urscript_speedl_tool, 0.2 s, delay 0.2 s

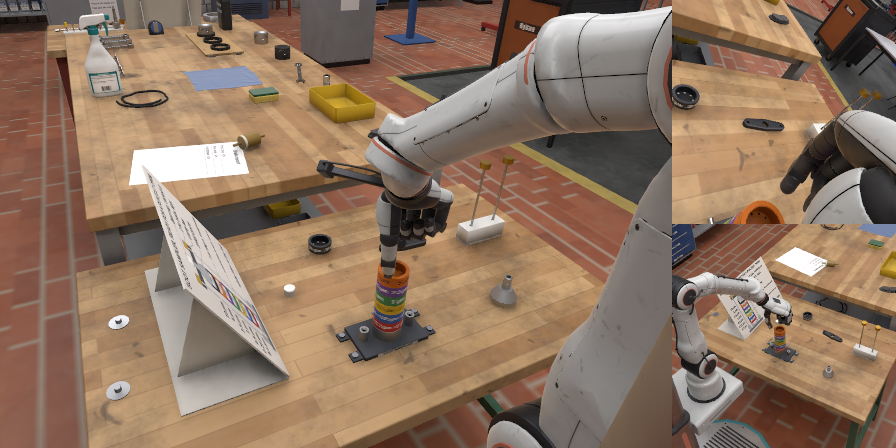R 121 520 708, 0 100 0, 34 0 94, 43, tips 22 22 176, 21 111 178, 9 62 105, -14 57 93, -30 56 85. Base. Camera 725, 2 55 84, 100 -3 0

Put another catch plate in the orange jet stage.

speedl(in_tool([0.003, 0.001, -0.003, 0.00, 0.00, 0.00]), a=5)
rq_move(128)
set_thumb([0.000, -0.095, 0.010])
set_index([0.000, 0.117, 0.005])
set_middle([0.000, 0.000, 0.000])
set_ring([0.000, 0.000, 0.000])
set_little([0.000, 0.000, 0.000])
set_base([0.000, 0.000, 0.00])
